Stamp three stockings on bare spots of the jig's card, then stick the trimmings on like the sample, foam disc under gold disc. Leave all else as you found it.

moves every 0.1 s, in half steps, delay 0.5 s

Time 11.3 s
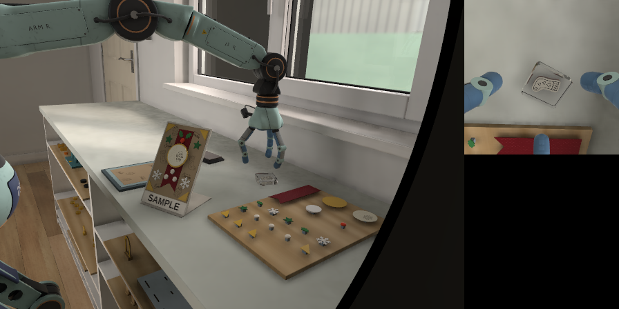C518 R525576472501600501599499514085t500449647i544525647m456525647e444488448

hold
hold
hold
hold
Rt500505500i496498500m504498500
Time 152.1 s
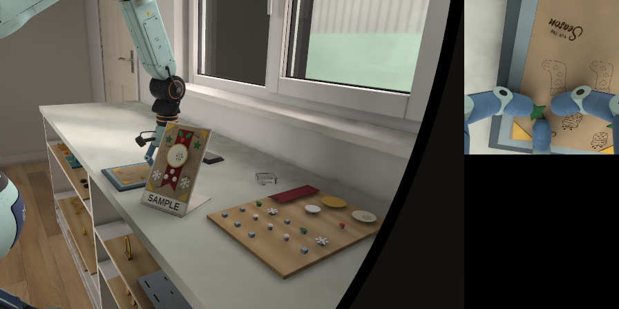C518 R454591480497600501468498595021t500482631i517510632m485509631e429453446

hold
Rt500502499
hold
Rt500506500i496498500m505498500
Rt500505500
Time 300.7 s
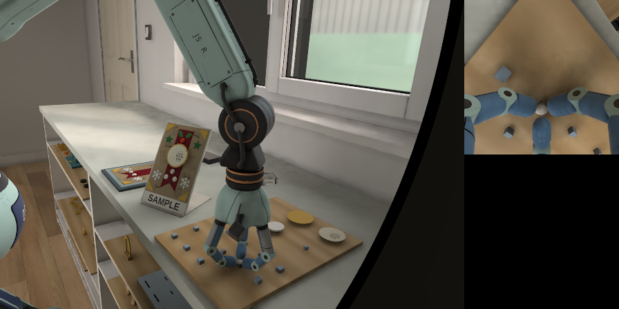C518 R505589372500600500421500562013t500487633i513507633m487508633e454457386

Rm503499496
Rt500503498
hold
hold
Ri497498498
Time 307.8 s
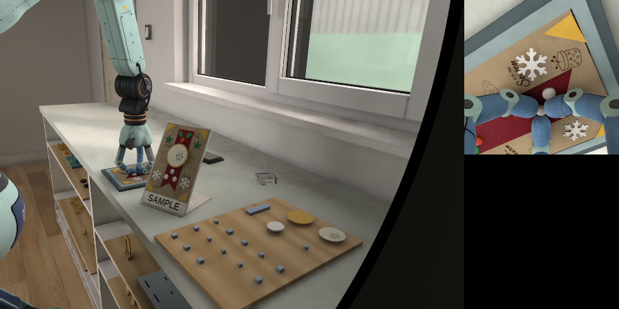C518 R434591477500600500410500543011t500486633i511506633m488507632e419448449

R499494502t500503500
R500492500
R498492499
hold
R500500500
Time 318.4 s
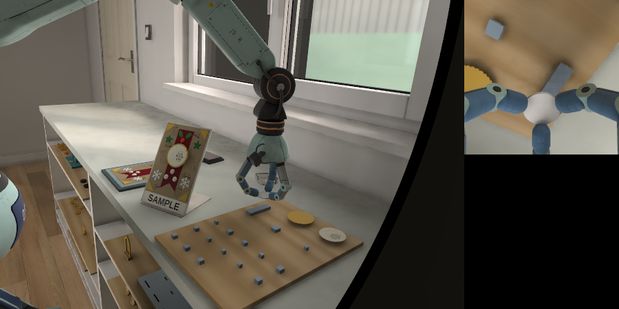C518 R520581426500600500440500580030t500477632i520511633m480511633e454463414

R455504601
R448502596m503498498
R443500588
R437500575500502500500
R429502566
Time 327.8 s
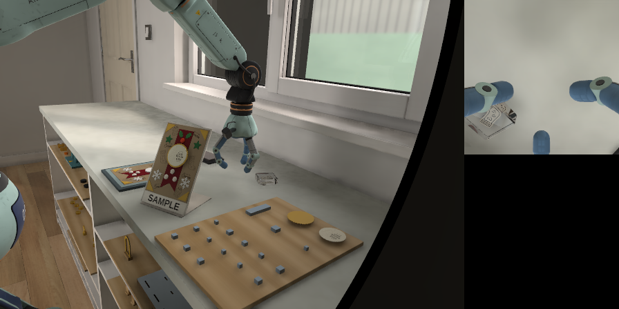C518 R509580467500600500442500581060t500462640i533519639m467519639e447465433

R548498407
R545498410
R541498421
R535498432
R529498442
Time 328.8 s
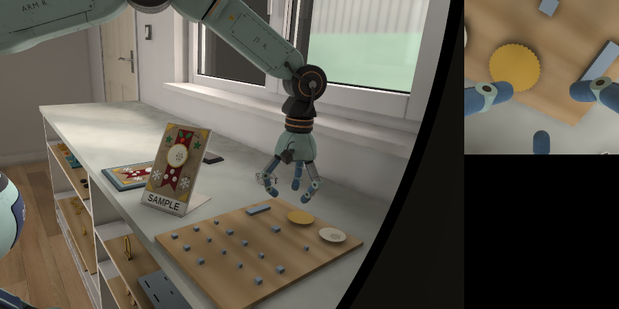C518 R536579421500600500441499581060t500462640i533519639m467519639e461475410

hold
R500510500
R500522500
R503530499
R503532499
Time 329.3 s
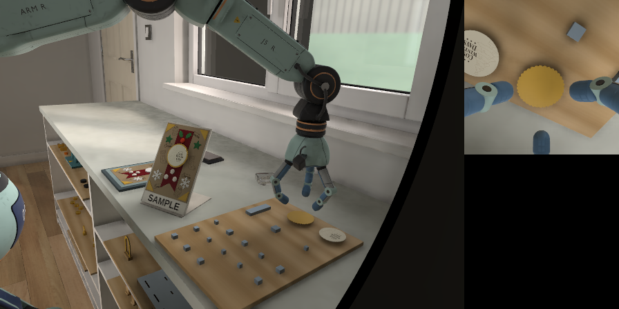C518 R540579414500600500441500581060t500462640i533519639m467519639e462477406

R503532499
R503524499
R501516498
R501508498
hold
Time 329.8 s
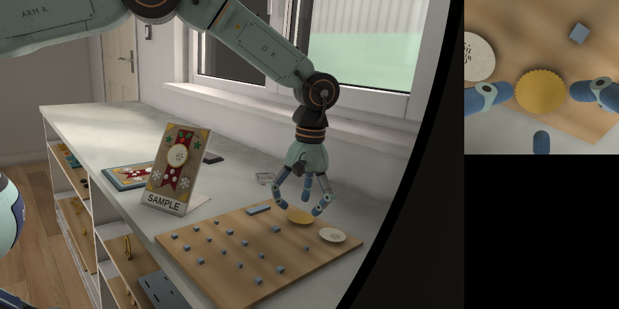C518 R540583414500600500441500581060t500462640i533519639m467519639e463480406

hold
hold
hold
hold
R499500502
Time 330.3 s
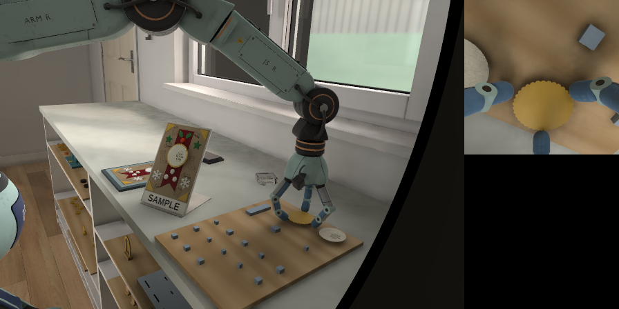C518 R540588414500600500441500581060t500462640i533519639m467519639e465484406

R499500504
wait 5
Rt500502500i498499500m502499500
Ri497499499m503498499
Rt500502498i499500500m501500500
Rt500501500i498499499m502499499
hold
R500502500m502499499
Ri499499499
R500502500t500500499
R500502500
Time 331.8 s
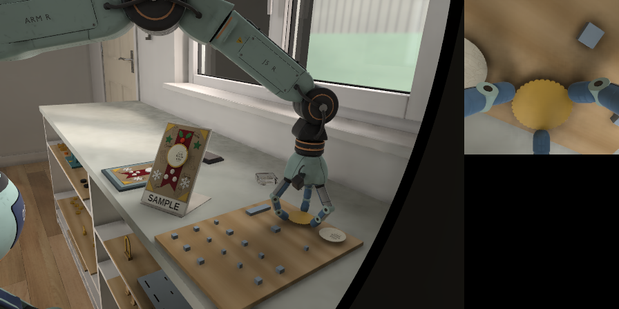C518 R540588414500600500441500581056t500464639i531518639m469518639e464484406

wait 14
R500500500
R500498500
hold
R499498502t500501500i499499499m502499499
R500498500
R500498500
R500496500t500501499i499500499
R502492501m501500499
R503490499
R501492498t500503496i498499496m502499495
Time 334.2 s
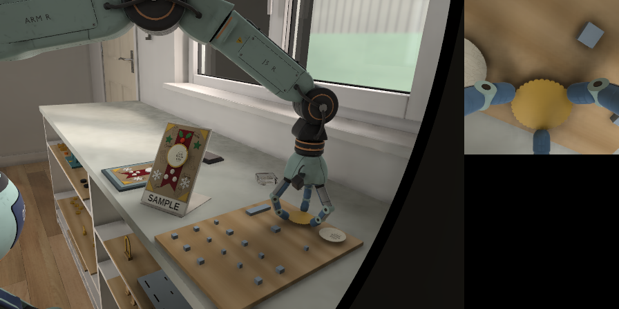C518 R540588414500600500441500581055t500464639i530517638m470518638e464484406

R500502500t500503498i500500499m499500500
R499506502t500501499i500500499m499500500
Rt500500499i500499500m500500501
Rt500500499i499499499
Rm501499499
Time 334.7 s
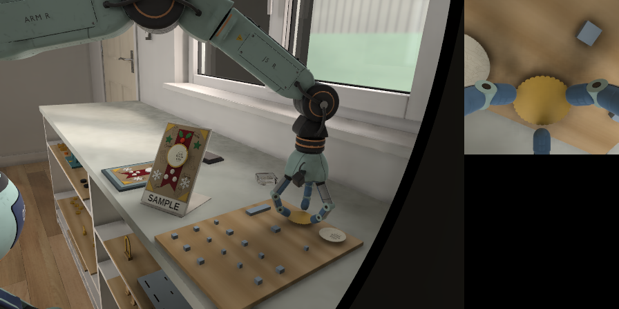C518 R540587414500600500441500581052t500465638i529517636m472517637e464483406

Rm501499499
Rt500501498i499500498m501499497
Rt500501499i499500499m500500499
hold
Rm500500499
hold
Rt500500499
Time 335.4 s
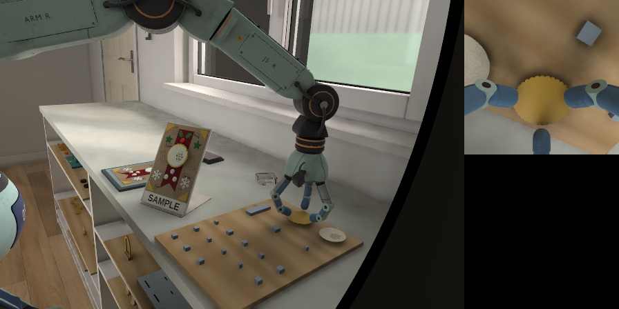C518 R540587414500600500441500581047t500468634i527515633m473515634e464483406

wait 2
R498498499t500497504i506504507m494504507
R496496499t500494506
R496498499
R498502499t500497503
R500504500
R502504501
R502504501
R500506500
R500508500t500499500
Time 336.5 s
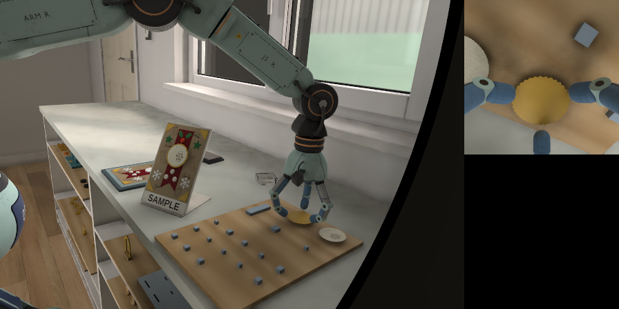C518 R540587414500600500441500581059t500464638i532519639m467519639e464482406

R500506500
hold
hold
hold
Rt500502500i499499500m502499500
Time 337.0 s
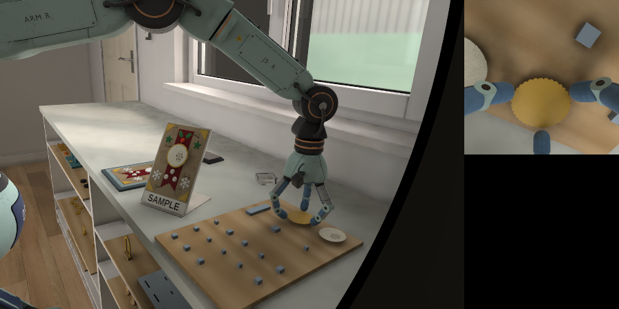C518 R540588414500600500441500581060t500463639i533519640m467519639e464483406

Ri498498499m503498499
Ri499499500m501499500
Ri498499499m502499499
R500502500
hold
R500502500t500501499
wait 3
Rm501499500
hold
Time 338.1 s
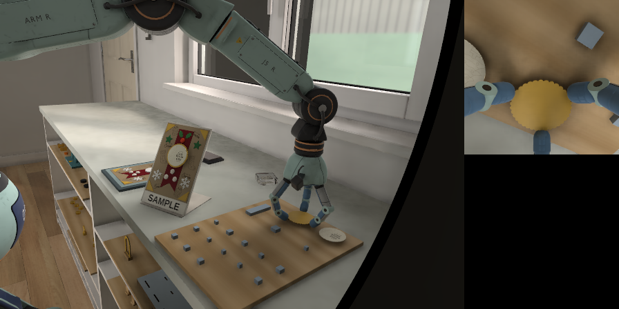C518 R540589414500600500441500581056t500464639i531518639m469518639e464484406

hold
R500502500t500504499i496498499m505497499
hold
Ri496497498m505496498
hold
Rt500503499
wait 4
R500502500i497499499
R500500500
hold
hold
Ri498499500m503498499
Ri499499500
Rt500502498i498499499m503498498
hold
hold
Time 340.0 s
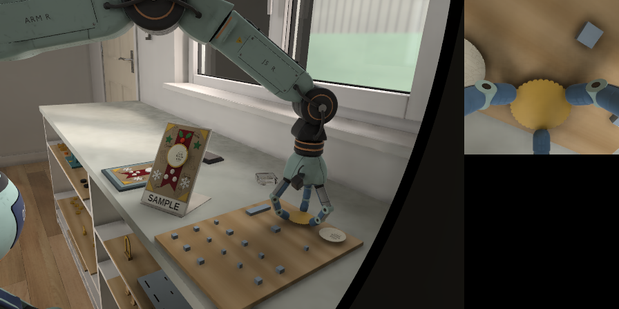C518 R540588414500600500441500581052t500466638i528517637m470517638e464484406

Rt500502499i498499499
hold
Ri498499499m503499498
hold
Rt500502498i499499498
hold
hold
hold
R500498500
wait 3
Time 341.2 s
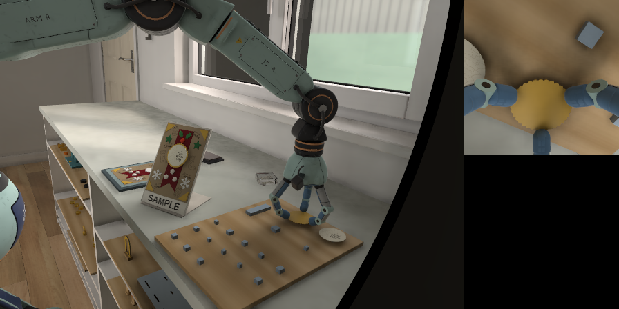C518 R540589414500600500441500581050t500467635i528516635m472516635e464484406

R502498501
hold
R500498500
R498496499
hold
R501494498
R501492498
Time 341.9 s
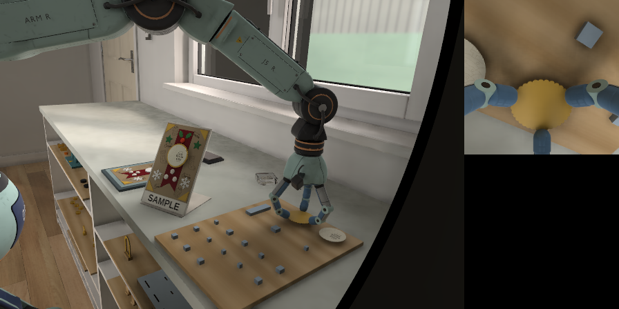C518 R540588414500600500441500581050t500467635i528516635m472517635e464484406

R500492500
hold
hold
hold
R500486500
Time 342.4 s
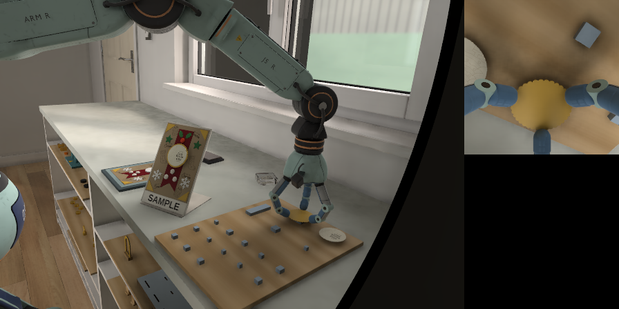C518 R540587414500600500441500581050t500467635i528516635m472517635e464483406

R497472508
R488466532
R476468560
R467480580
R460492592
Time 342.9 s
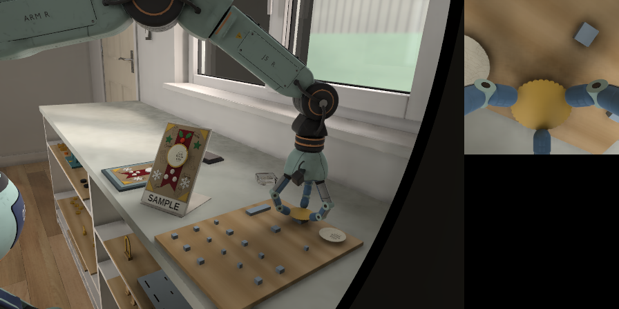C518 R540586414500600500441500581050t500467635i528516635m472517635e464482406

R458498593
R454498592
R449500588
R447502583
R445502582
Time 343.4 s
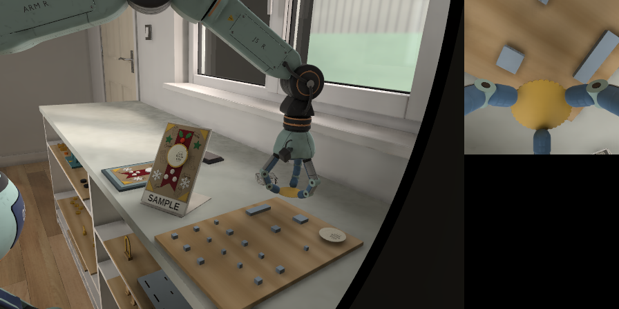C518 R534579429500600500441500581050t500467635i528516635m472517635e460474412

R444502580500502500500
R436500577
R431500573
R425498573
R421498572
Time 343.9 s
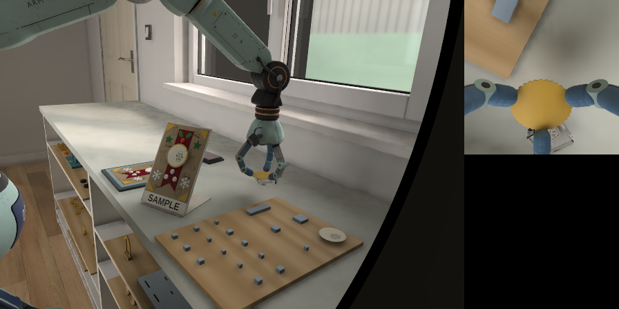C518 R520579453500600500441500581050t500467635i528516635m472517635e453469425

R418498564
R416498557
R411500551501502503500
R410502544
R406500536
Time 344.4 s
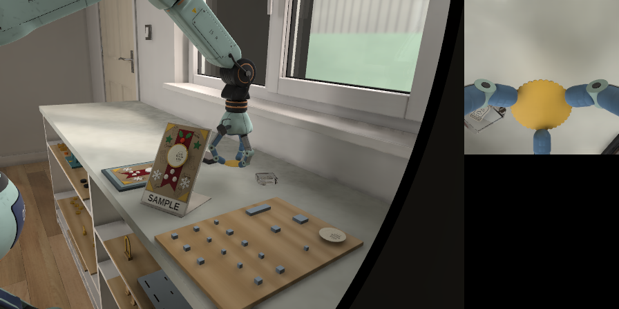C518 R501579474501600500442501581050t500467635i528516635m472517635e445463436

R406500526
R402502513
R402504501
R407502486
R421504472
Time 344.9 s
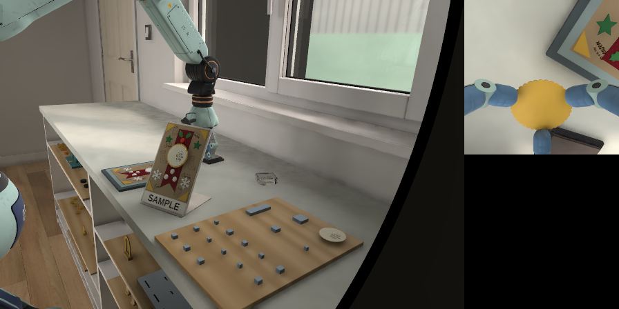C518 R477579489500600500442500582050t500467635i528516635m472517635e434456444

R438516467
R455528471
R474536482
R489540490
R499528496500502500500
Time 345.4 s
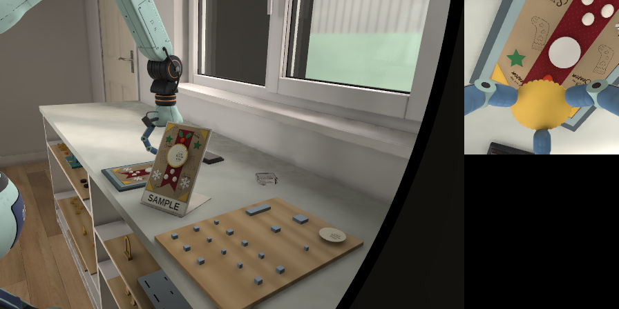C518 R451579489500600500442500582050t500467635i528516635m472517635e422448447

R501516498
hold
R500502500
hold
hold
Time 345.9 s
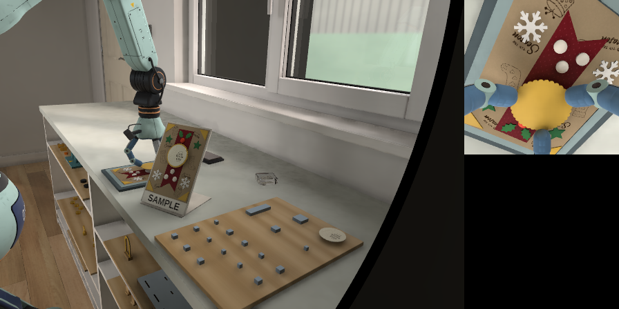C518 R442588484500600500443500582050t500467635i528516635m472517635e421448448

R500502500
hold
R499504502
hold
R500504500
R500508500
hold
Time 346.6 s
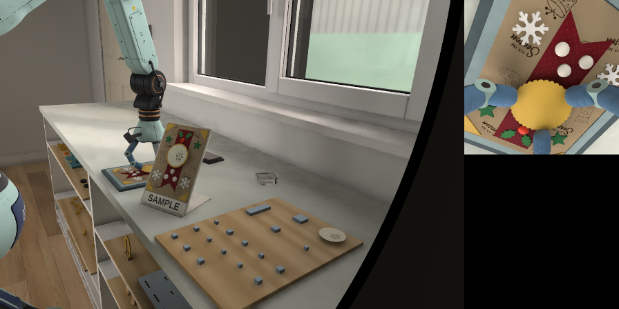C518 R442589483500600500443500582050t500467635i528516635m472517635e421450449

R500508500
hold
hold
hold
R498506499m502498499
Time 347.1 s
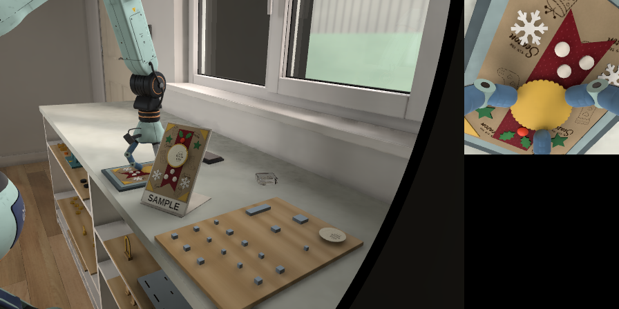C518 R442590484500600500443500582050t500467634i528516634m472517635e422450449

R501504498t500500501i500500501m500500501
R499504497t500498503i502502503m497501503
R499502497t500498502i503502503m497501503
Ri504502503m496501503
R500502500m496501503
Ri501500500
R500500500m497502502
R501500498m498501501
Rt500499501m498501501
hold
